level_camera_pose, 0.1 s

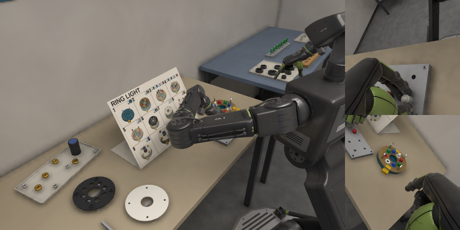R 555 574 1176, -1 100 -1, -98 -1 22, 72, tips 15 -12 123, 15 105 124, 7 44 75, -10 40 66, -21 39 60. L 190 745 970, 0 100 0, -100 0 4, 8, tips 14 -32 124, 24 -56 126, 6 -55 125, -10 -41 58, -21 -40 53. Base. Camera 1614, -1 55 83, 100 2 0
R639644544499600499402499522072t500500500i500500500m500500500r500500500l500500500 L548686492500600500400500504008t500500500i500500500m500500500r500500500l500500500 B500500500

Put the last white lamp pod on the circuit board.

Rt501500500i500500501 L548685492500600500400500504000t502489497i499507497m500504499r500499498l500499499
